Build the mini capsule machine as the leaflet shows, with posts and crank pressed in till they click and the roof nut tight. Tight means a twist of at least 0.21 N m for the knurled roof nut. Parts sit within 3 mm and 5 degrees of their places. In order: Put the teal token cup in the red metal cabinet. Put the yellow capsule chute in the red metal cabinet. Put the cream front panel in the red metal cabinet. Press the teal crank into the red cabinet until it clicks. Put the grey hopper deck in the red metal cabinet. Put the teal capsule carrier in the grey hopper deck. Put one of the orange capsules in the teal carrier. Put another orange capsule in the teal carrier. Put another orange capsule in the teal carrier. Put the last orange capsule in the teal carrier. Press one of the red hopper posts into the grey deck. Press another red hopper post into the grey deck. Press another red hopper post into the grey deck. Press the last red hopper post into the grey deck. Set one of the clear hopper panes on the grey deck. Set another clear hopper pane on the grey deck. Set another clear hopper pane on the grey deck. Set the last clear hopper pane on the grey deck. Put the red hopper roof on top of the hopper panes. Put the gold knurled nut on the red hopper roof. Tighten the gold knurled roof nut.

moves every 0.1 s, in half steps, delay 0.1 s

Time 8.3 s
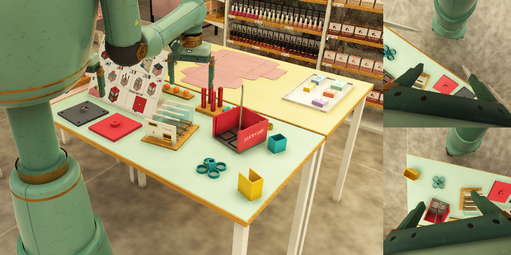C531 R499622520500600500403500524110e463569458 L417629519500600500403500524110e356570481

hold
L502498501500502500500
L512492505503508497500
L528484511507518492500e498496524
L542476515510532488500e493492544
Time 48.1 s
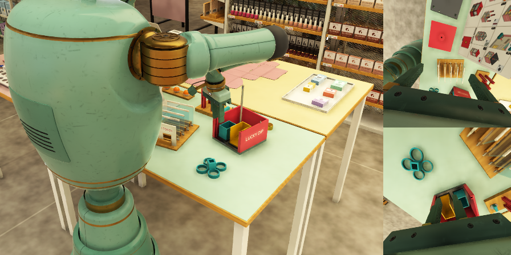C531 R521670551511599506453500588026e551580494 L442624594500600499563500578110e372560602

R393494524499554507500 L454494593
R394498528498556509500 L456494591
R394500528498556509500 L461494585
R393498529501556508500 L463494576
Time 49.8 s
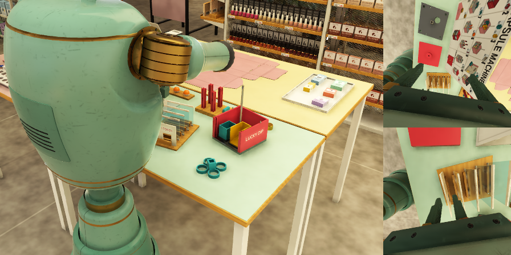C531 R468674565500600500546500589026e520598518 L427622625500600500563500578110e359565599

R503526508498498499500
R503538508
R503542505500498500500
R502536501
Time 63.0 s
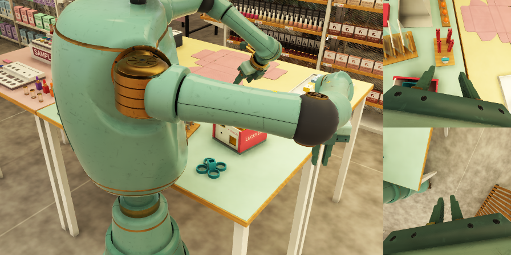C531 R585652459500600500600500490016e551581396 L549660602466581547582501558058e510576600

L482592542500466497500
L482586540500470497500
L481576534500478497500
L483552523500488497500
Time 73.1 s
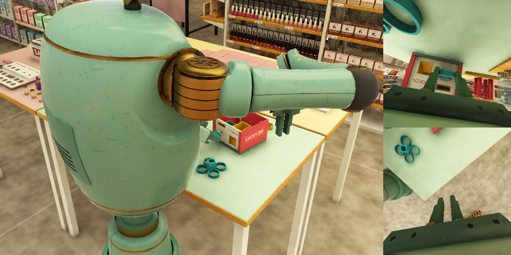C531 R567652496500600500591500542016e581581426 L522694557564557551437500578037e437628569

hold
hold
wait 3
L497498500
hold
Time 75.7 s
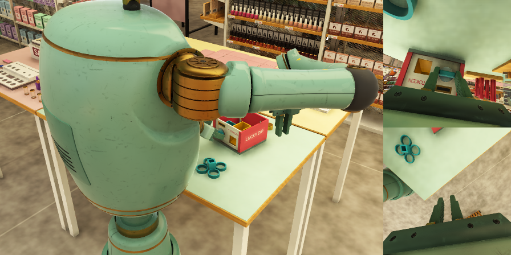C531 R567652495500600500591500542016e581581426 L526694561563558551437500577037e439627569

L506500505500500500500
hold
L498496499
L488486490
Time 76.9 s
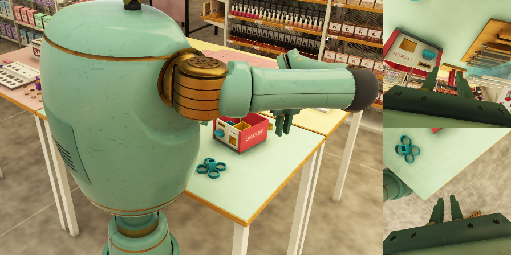C531 R567652496500600500591500542016e581581426 L506678562533569564411501545042e435623573

L431456525479434506500
L432456526479434503500
L434462525477434502500
L434468522477432499500
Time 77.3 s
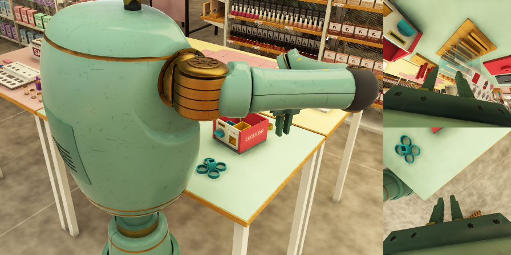C531 R567652496500600500591500542016e581581426 L492668568500580560400501499042e434616578

L433474519480434496500
L436480519480434493500
L439488519481434491500
L440494517484436488500
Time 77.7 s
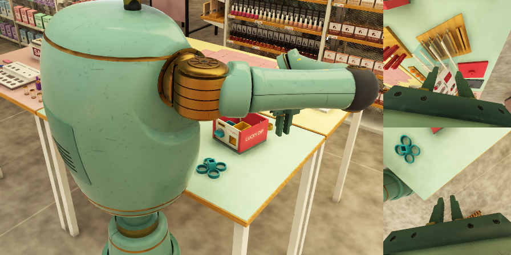C531 R567652496500600500591500542016e581581426 L478662572478589540413500451042e424612580

L443498517486436485500
L445500518487436484500
L445502521489436482500
L445502524493436481500
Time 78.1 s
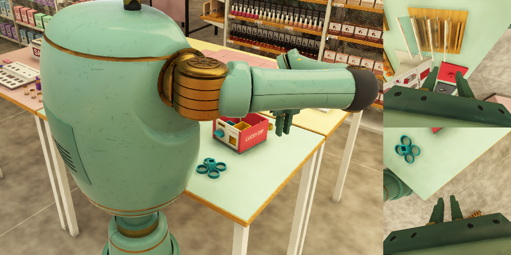C531 R567652496500600500591500542016e581581426 L466661576474595517446500416042e408616573

L447500525496436480500
L448500524497436479500
L449500525500436479500
L451500526501436480500
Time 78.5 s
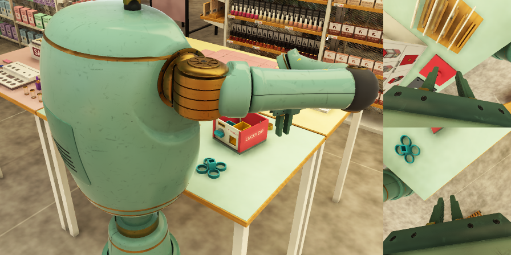C531 R567652496500600500591500542016e581581426 L454662581486599501491500400042e395625559

L450500528504436480500
L450500531509436481500
L450500531512436484500
L450502531512436484500
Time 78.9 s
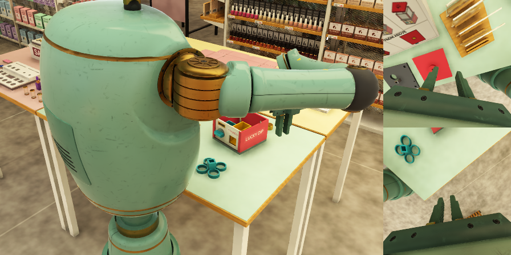C531 R567652496500600500591500542016e581581426 L443661588502600500539500408042e391633543

L451502532514438483500
L450504533517436486500
L449506535519436487500
L446512535521436491500
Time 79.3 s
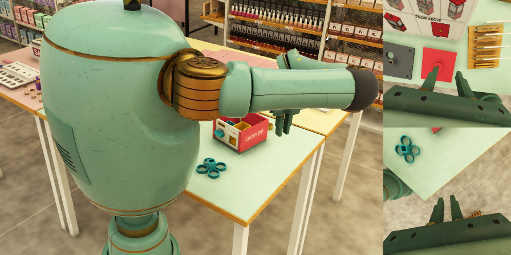C531 R567652496500600500591500542016e581581426 L431662595511598514577500437042e397642529

L444520534522436493500
L444526534522436496500
L444532534523436498500
L444538534523436501500
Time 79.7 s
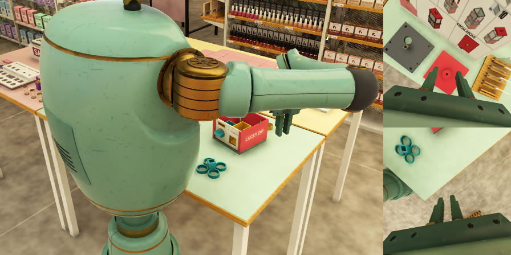C531 R567652496500600500591500542016e581581426 L418666602507594533598500480042e415650521

L443542533524436502500
L441542531523436507500
L439544532522436508500
L439544532522436511500
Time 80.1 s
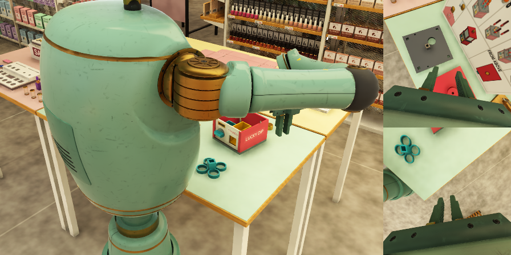C531 R567652496500600500591500542016e581581426 L404675609486588546596500528042e438652521

L440544533521438513500
L446544532517444514500
L458538527512460510500
L477526520508480507500
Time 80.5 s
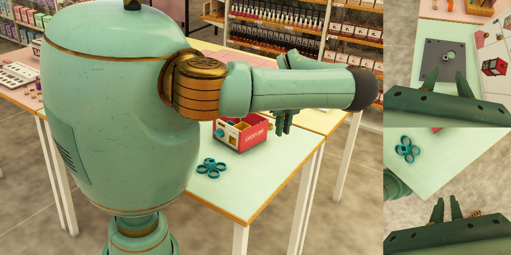C531 R567652496500600500591500542016e581581426 L389685614458579545574500568042e450649528

L493512515
L501504508
hold
hold
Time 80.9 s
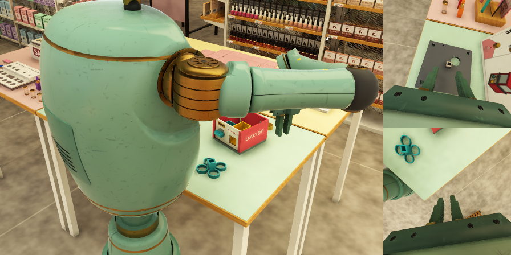C531 R567652496500600500591500542016e581581426 L386690617452577543567500574042e450649532

hold
hold
L499500502
L497502503
hold
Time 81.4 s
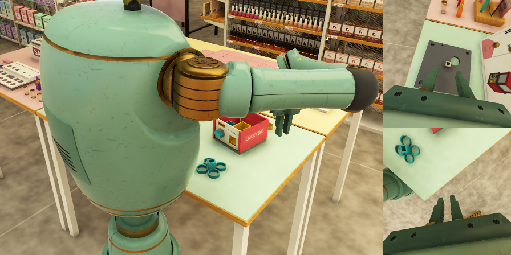C531 R567652496500600500591500542016e581581426 L386690617452577543567500574042e450649532

hold
hold
L498486499
L498466499
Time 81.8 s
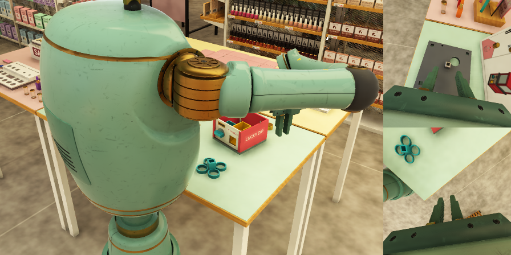C531 R567652496500600500591500542016e581581426 L386690618452577543567500574042e449649532

L500436500
L500414500
L500402500
L500400500
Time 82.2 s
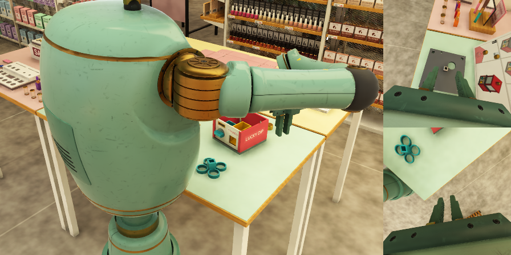C531 R567652496500600500591500542016e581581426 L386675618452576543567500574042e450648534

L502398501
L500398500e511478549
L500396500
L499398502
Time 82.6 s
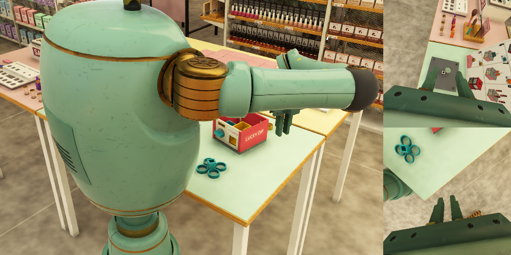C531 R567652496500600500591500542016e581581426 L386653618452576544568500574042e452644542

L497396500
L497398500
L499404502
L500414500
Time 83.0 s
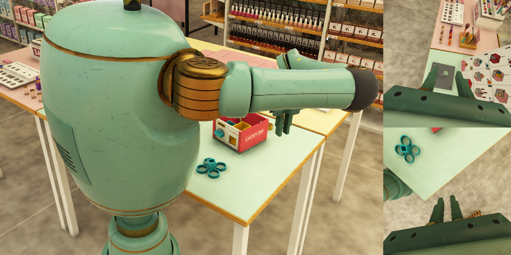C531 R567652496500600500591500542016e581581426 L386631618452576544567500574042e453637555

L500438497
L498462499
L498482499
hold
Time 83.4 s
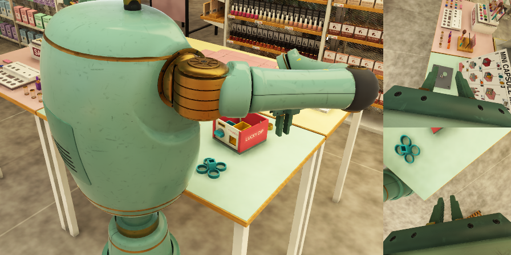C531 R567652496500600500591500542016e581581426 L386619618452577543567500574042e456628565

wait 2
L502498501
L503494505500502503500
L508490509500504506500
L512484513499506507500
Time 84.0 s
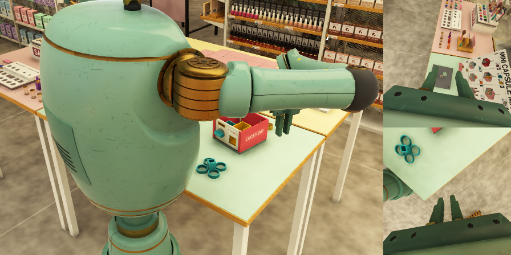C531 R567652496500600500591500542016e581581426 L386619618452576544568501574042e456627565

L516478519499510510500
L522472524500512513500
L529470528500514516500
L536464531498516517500
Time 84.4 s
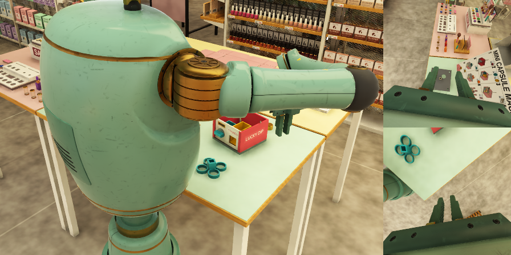C531 R567652496500600500591500542016e581581426 L390614622449573546572506569042e457627565

L542460534499518520500e500502500
L551456536500520524500e497504497
L558452537501522527500e500504497
L568450538499524528500e503502497
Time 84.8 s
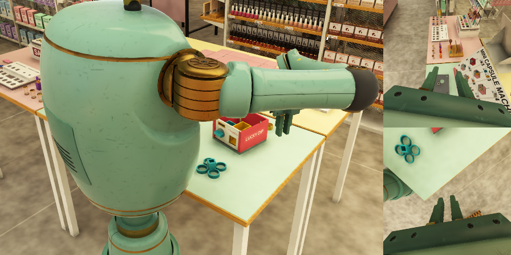C531 R567652496500600500591500542016e581581426 L399606630445565553579519559042e457627565

L578448538499526531500e503502497
L588446536501528535500e504502495
L597448531501530538500e502504494
L610450526502530541500e502504494
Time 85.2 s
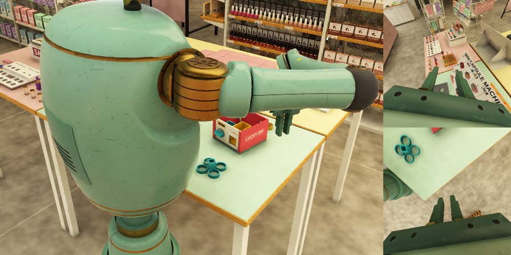C531 R567652496500600500591500542016e581581426 L416594638442552563581539543042e458626565

L622450521502530544500e504504493
L633454514504532548500e504506493
L642462504505532549500e504508493
L648468493507532551500e501508493
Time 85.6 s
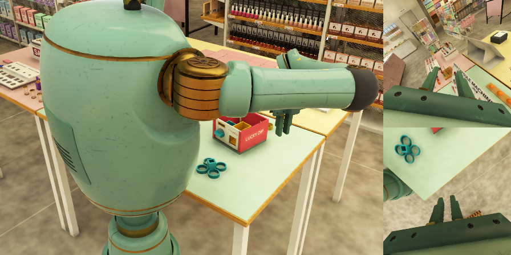C531 R567652496500600500591500542016e581581426 L443584643444532576572565526042e460627563

L653472484511532552500e497506495
L650472476518530553500e490504499
L644472471527530552500e479502509
L632472469536528547500e463496521
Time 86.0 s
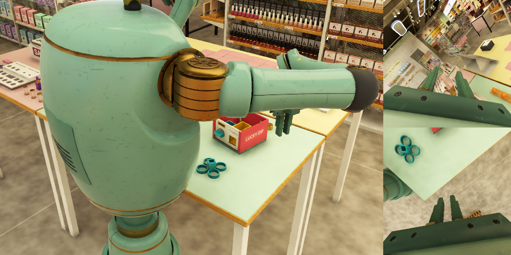C531 R567652496500600500591500542016e581581426 L476577640455505589546586519042e460628562

L614476472546528545500e445488537
L595486479553532540500e424478548
L583504487554538541500e408464555
L572520493550542546500e402450555
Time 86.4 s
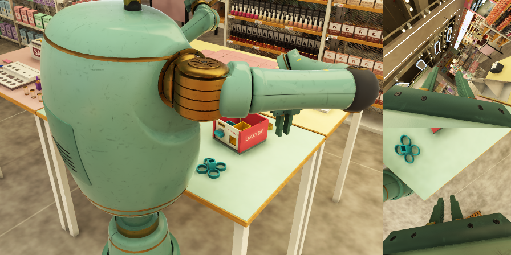C531 R568652496500600500591500542016e581581426 L502573633479463590522588541042e450625569

L572534493544546559500e403436554
L583540487540544576500e417426550
L597540476539538592500e438424541
L602540464540530598500e458428533
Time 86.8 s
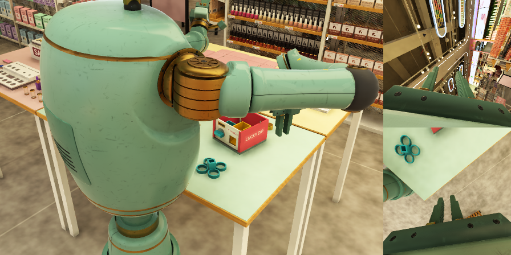C531 R567652496500600500591500542016e581581426 L519579631528437572502575566042e431613580

L593540456542524595500e473434525
L580544450548520591500e480438520
L566550448552520587500e487442518
L546560453554522584500e487446515
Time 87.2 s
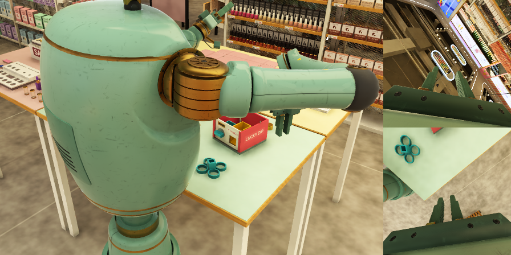C531 R567652496500600500591500542016e581581426 L539589622579457544473540587042e426600585

L527572460554524581500e482450511
L506578466551524578500e482452508
L485582471549526574500e482454506
L470580477549528572500e482460503
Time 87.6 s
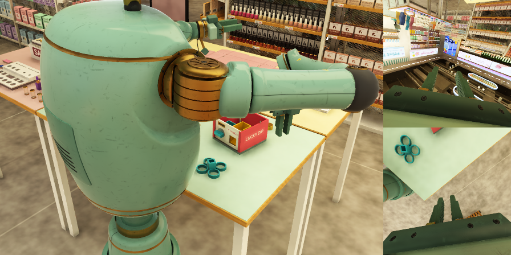C531 R567652496500600500591500542016e581581426 L545605614598499521479487597042e423589588

L459578483545528568500e487464502
L452572482540534564500e495464503
L449562485537536558500e496472502
L445552487537538555500e503474503
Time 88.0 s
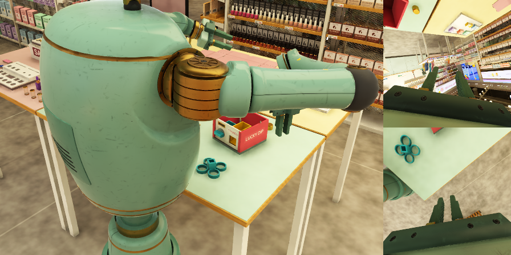C531 R567652496500600500591500542016e581581426 L537622610590543506516453587042e420581588

L444540489532540552500e506474502
L445530490530542547500e513474503
L450522491527542545500e516478503
L450512494524544542500e519476503
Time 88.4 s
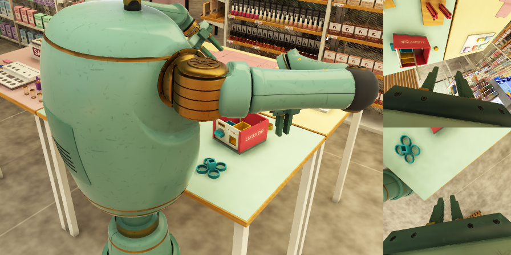C531 R567652496500600500591500542016e581581426 L525632607568573497559448562042e420576589

L450504497523544538500e519478503
L452496501520542535500e517476502
L453492502518540534500e517478502
L456488505516538530500e517476502
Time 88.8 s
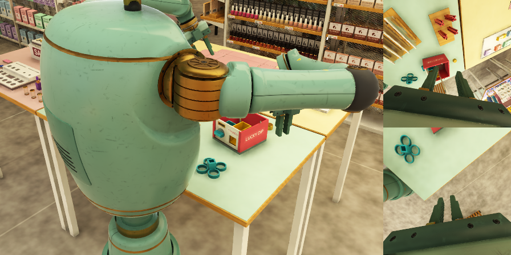C531 R567652496500600500591500542016e581581426 L514634607542590494587461530042e422571589

L458486506513534527500
L461482509512532526500
L464482508510530525500
L468482507509526521500
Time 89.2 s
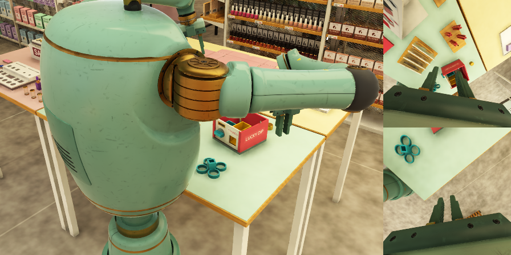C531 R567652496500600500591500542016e581581426 L504631609521598495598479502042e425567589

L472482508507522519500
L475484508505520515500e511484499
L479486506504516514500e507484498
L482488506504512511500e504488498
